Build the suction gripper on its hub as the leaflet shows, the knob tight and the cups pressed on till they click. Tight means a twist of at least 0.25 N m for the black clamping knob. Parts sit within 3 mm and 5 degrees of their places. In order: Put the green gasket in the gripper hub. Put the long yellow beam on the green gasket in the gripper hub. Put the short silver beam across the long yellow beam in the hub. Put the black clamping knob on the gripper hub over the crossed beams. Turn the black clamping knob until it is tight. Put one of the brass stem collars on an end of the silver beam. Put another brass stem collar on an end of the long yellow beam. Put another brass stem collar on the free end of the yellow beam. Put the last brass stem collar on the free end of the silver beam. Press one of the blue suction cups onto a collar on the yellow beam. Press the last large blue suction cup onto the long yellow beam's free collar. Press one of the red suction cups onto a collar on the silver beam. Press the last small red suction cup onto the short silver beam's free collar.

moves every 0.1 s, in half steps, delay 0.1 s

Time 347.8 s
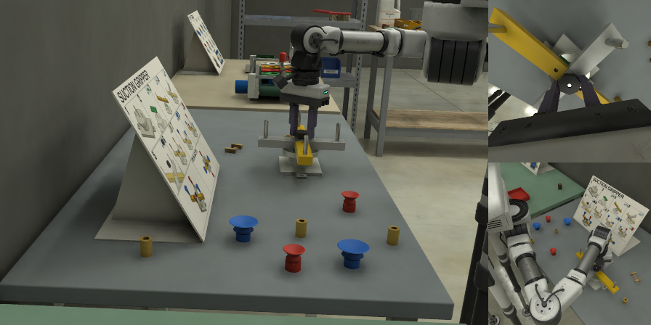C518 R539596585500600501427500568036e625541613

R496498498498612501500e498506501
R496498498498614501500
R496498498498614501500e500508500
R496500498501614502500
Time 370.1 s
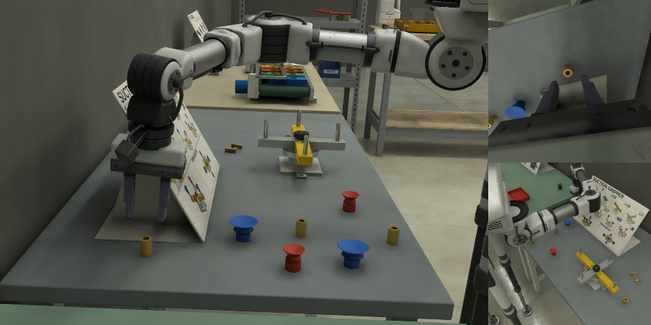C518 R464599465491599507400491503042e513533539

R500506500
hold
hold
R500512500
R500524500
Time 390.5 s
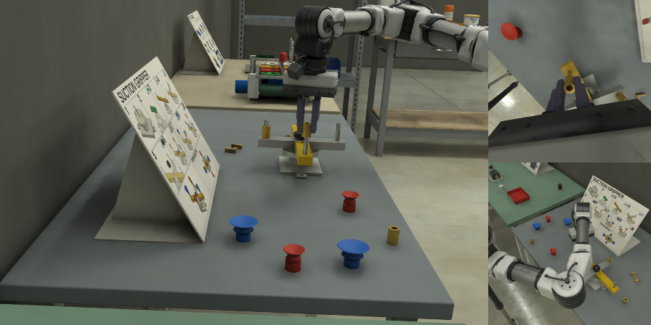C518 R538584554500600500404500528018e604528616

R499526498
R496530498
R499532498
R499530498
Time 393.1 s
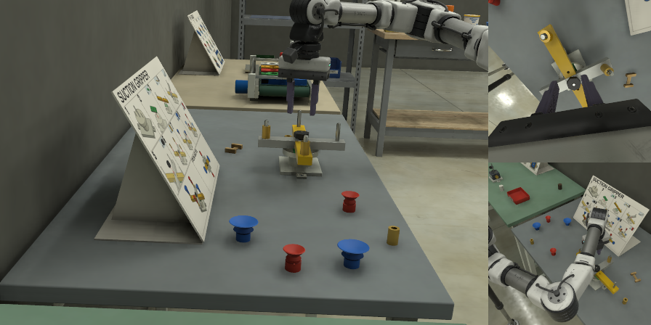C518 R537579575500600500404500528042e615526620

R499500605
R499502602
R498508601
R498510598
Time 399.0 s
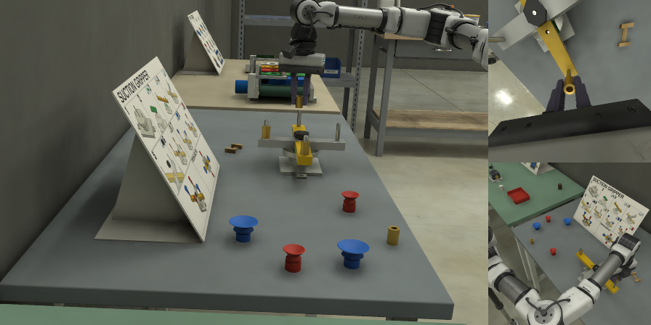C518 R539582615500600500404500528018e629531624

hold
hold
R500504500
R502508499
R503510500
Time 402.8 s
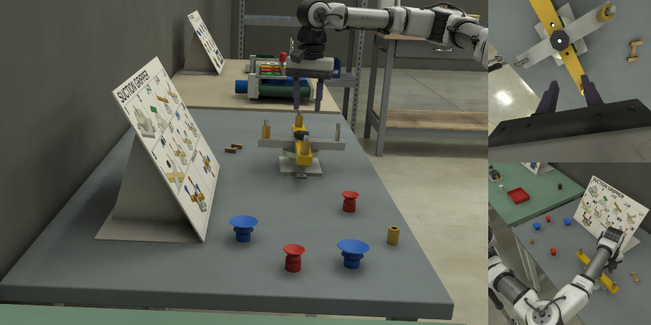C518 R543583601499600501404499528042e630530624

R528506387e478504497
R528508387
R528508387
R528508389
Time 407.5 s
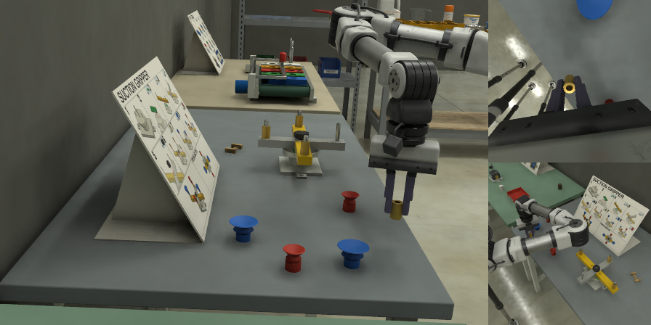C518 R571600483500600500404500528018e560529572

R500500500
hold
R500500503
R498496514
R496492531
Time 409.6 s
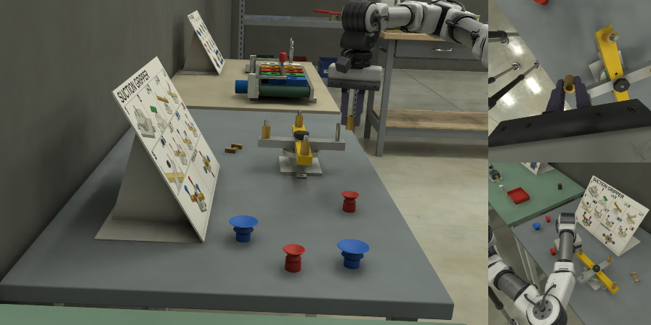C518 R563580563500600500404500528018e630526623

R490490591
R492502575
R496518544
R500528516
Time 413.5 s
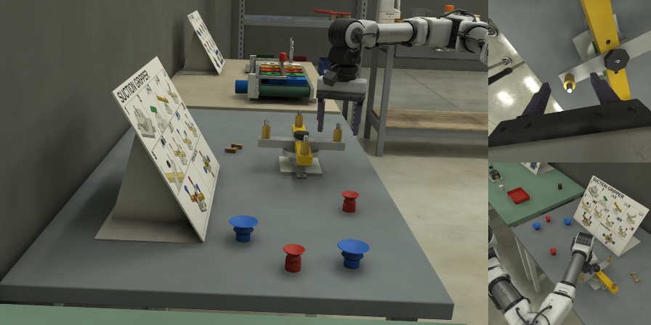C518 R560591583500600501404500528074e641534625

R473454455e451480496
R458476431
R449494413
R449502406
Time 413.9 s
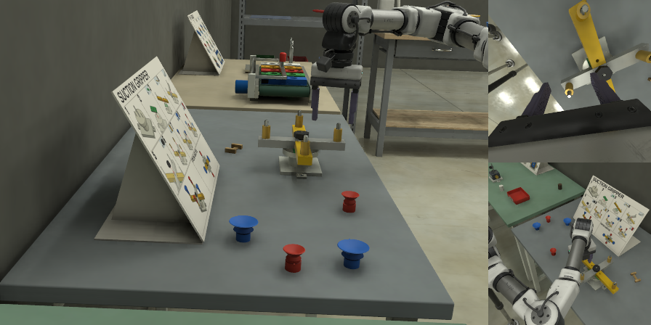C518 R555583575500600501404500528074e631529624

R450506404
R450506404
R447504404498500501500
R446506405
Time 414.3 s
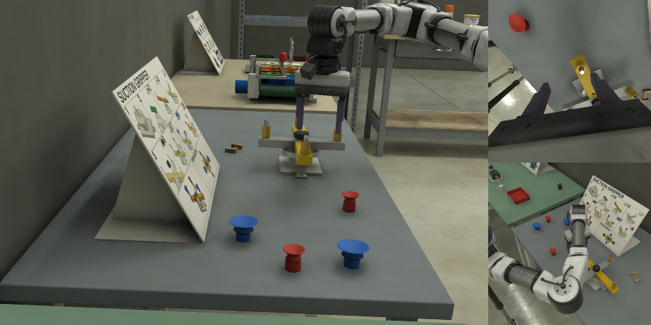C518 R543584552500600501404500528074e609527618

R447506404
R451506401
R451506401e412506434
R449506406
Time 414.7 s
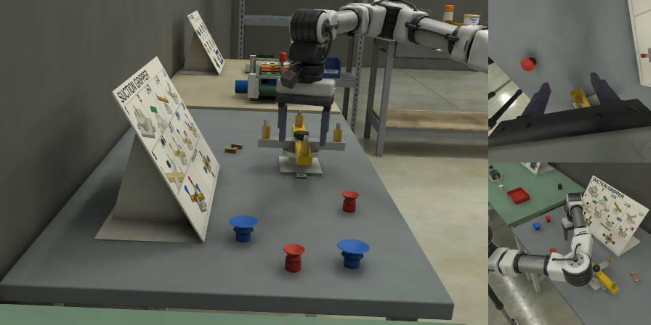C518 R532585531500600500404500528074e588526606

R448506408
R447506407
R449506406
R449508406
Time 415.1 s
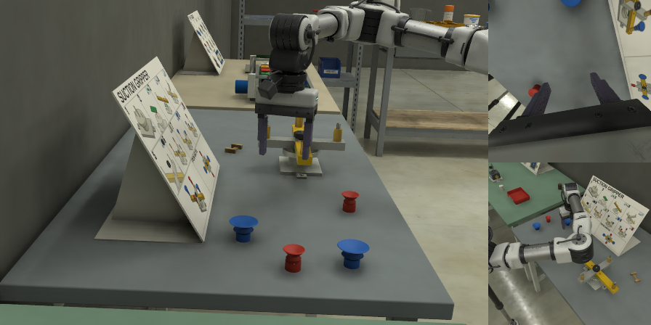C518 R523586514500600500404500528074e572527590

R448510408
R448510411
R452516416
R457524422
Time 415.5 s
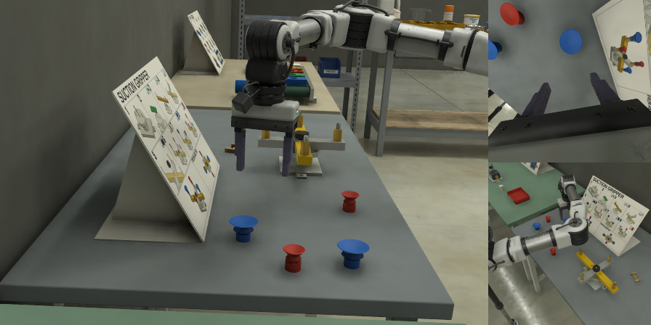C518 R512588495500600500404500528074e560528571

R467538442
R479548463
R490546485
R496536495
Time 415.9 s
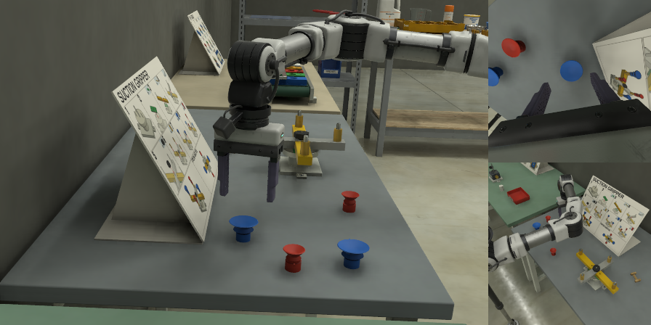C518 R505596481500600500404500528074e555532557

R498520501
hold
hold
hold
R500508500
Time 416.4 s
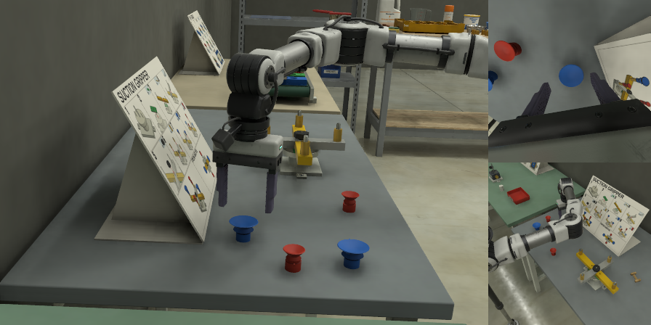C518 R505600481500600500404500528074e555535556

R498518501
R498530501
R497536502
R500536503
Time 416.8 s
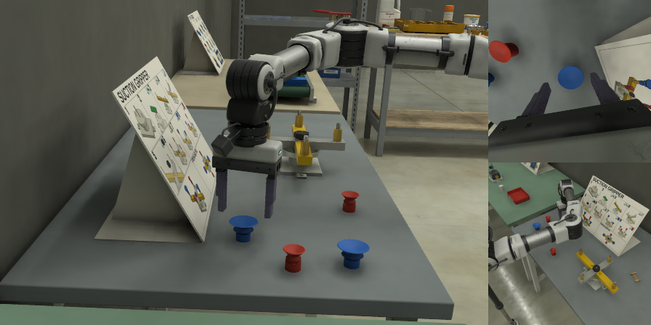C518 R504603481500600500404500528074e555537556

R500530503500500500460
R500516500500500500460
R500506500500500500460
R500502500500500500460
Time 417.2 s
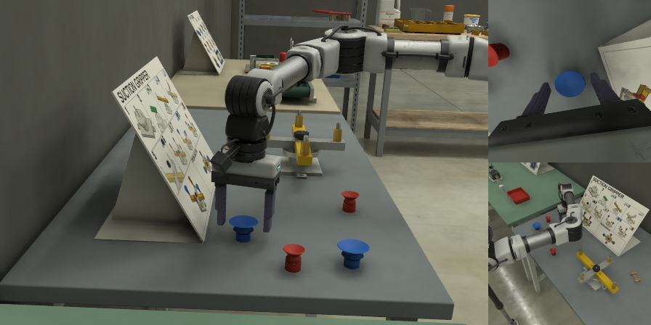C518 R504609482500600500404500528070e554540556

R500502500500500500460
R500502500500500500490
R500502500500500500490
R500502500500500500490
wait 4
R497490500
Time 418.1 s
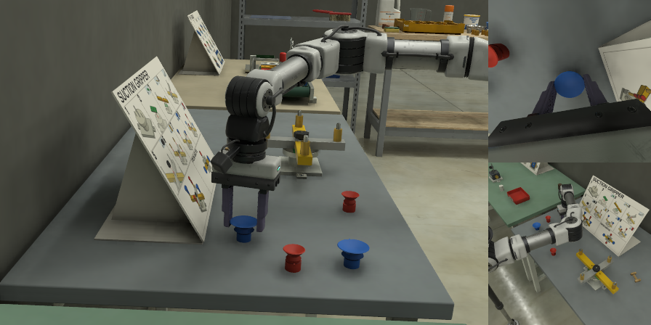C518 R504610482500600500404500528049e554540556

R497474500
R498452501
R500438500
R502444499
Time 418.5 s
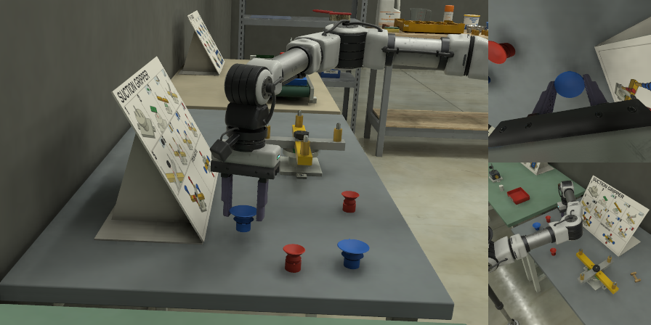C518 R504603482499600500404500528049e555537556

R502462499
R500482500
R500494500
hold
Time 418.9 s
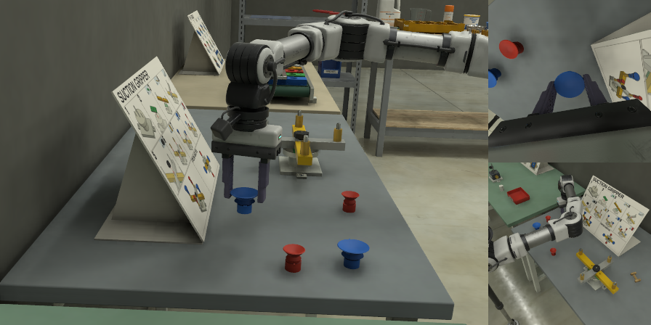C518 R504596482500600500404500528049e555533557

hold
R506496513
R513492530
R524482557e519494559
R535472577e529490579
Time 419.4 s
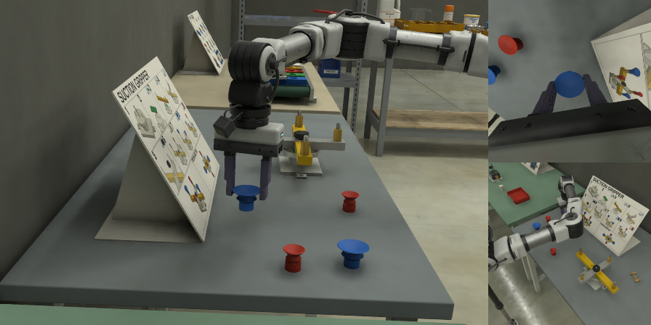C518 R505595485499600500404499528049e556532560

R543468591
R548468597
R548468600
R546466601
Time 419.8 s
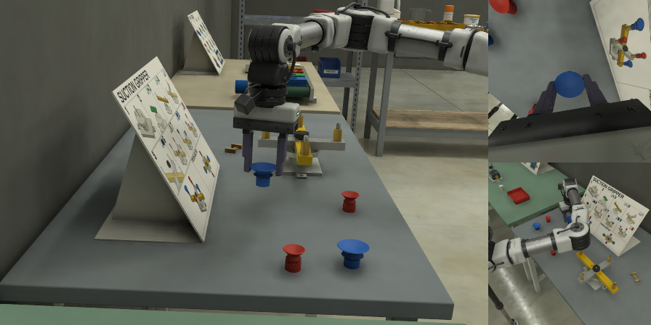C518 R514589502499600500404499528049e564529578

R546468601
R546470601
R546468601
R548462600
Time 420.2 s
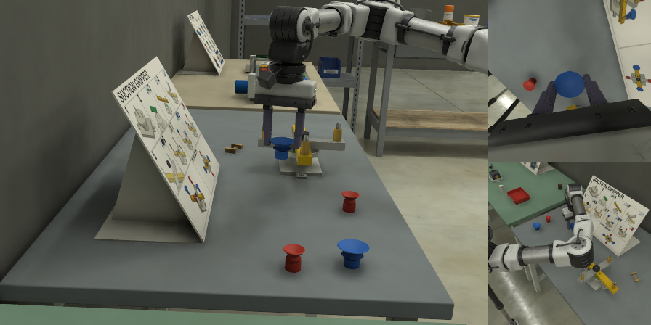C518 R522583521499600500404499528049e578525596

R547462598
R544468595
R540482586
R534498570e562512537
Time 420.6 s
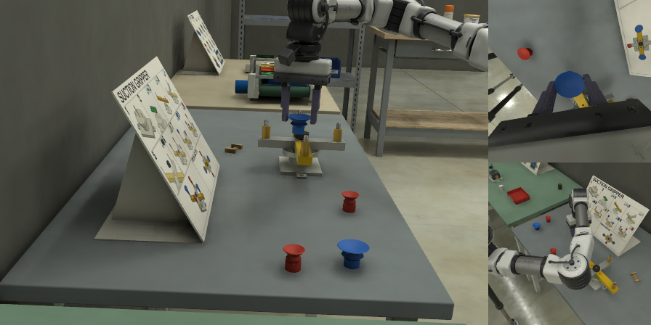C518 R533575544499600500404499528049e595522610

R522518541
R507528515
R500522503
hold
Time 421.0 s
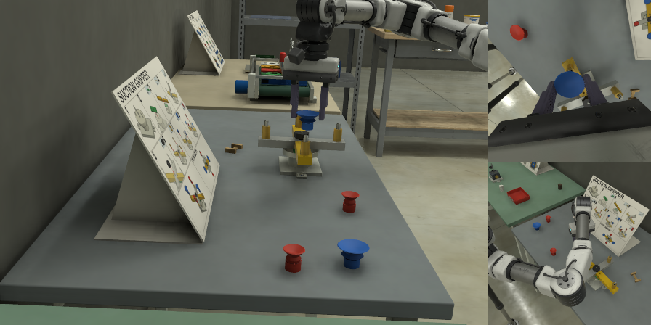C518 R538577554500600500404500528049e604525615

hold
hold
R499504498
R497506500
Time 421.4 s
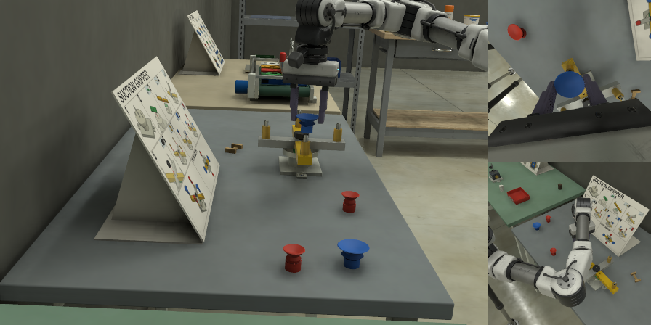C518 R538578554500600500404500528049e604525615

R498508501
R498508501
R500508500
R500508500
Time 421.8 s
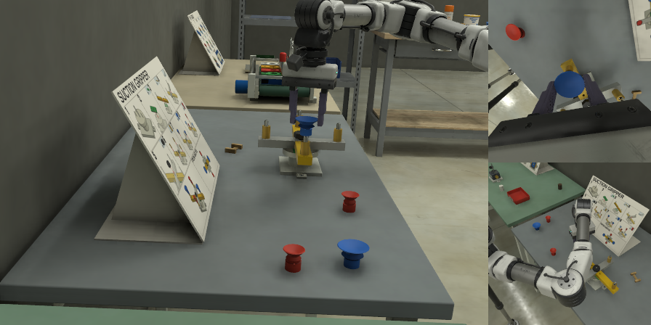C518 R537580554500600500404500528049e604526615

R500510500
R500512500
R500512500
R500508500
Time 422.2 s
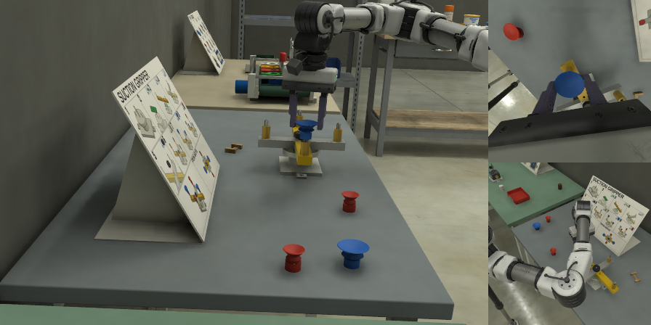C518 R538582554500600500404500528049e604527616

hold
hold
hold
R498506501
R497510500
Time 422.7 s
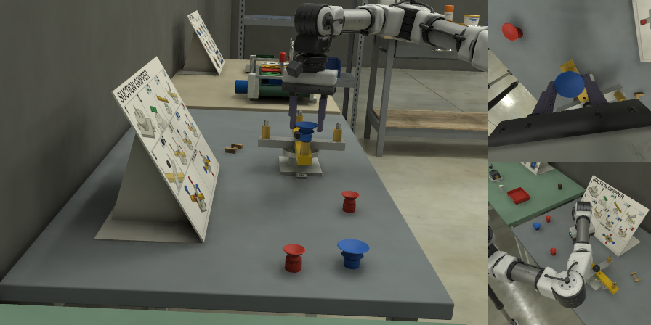C518 R538583554500600500404500528049e604528616

R499512498
R499516498
hold
hold
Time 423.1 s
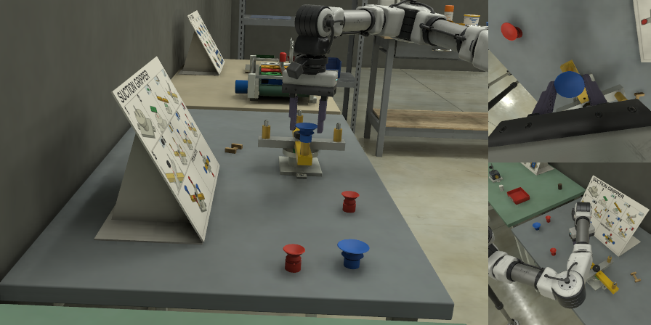C518 R538584554500600500404500528049e604528616

R497508500
R497504500
R497500500
R497498500
hold
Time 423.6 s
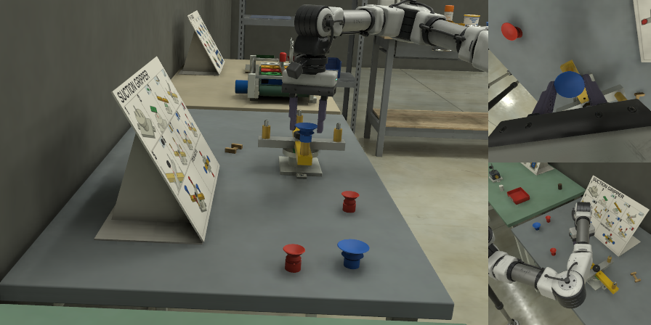C518 R538584554500600500404500528049e604528616

hold
R499500498500500500525
R500502500
hold
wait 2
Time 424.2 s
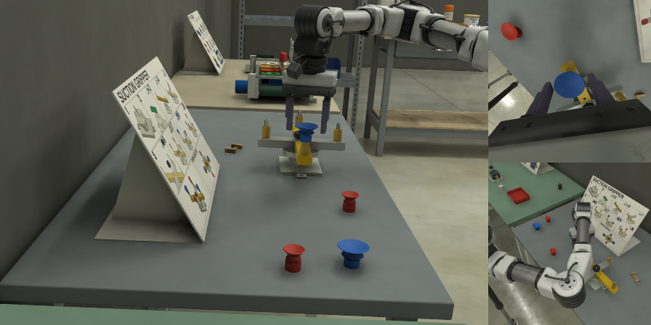C518 R538584554500600500404500528071e604528616

hold
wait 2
R500486500
R499472496
R502458480
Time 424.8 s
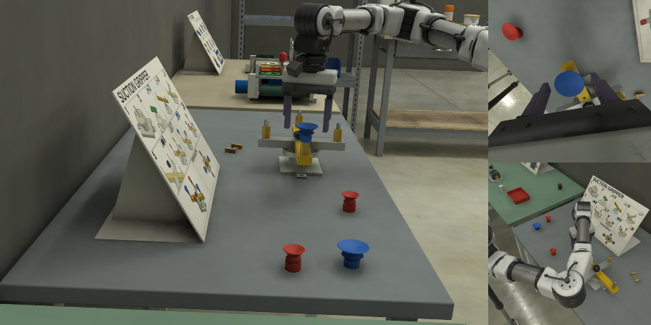C518 R538582554500600500404500528074e604527616

R506454459
R509470434
R510492416
R510508403
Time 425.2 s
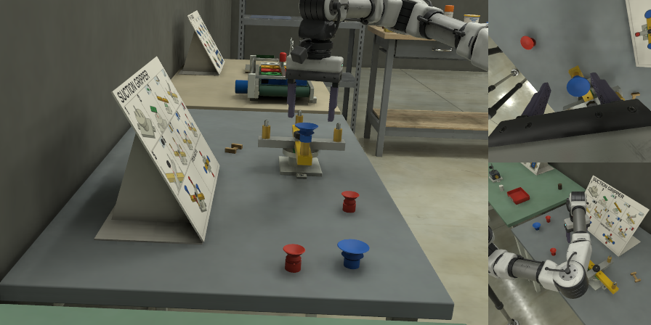C518 R539575544500600500404500528074e600523613

R509514399
R511516395
R512518392
R513520390
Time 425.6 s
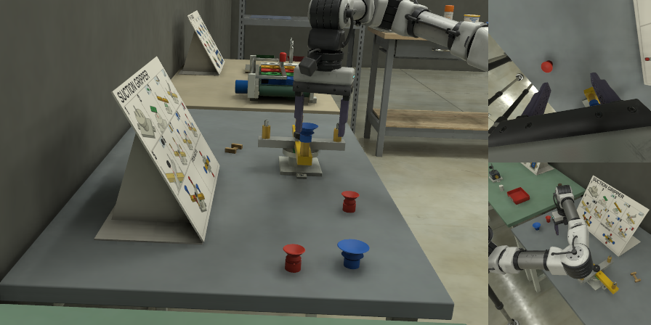C518 R541577522500600500404500528074e586521603

R516518394
R516516394
R514518395e439510423
R514518395
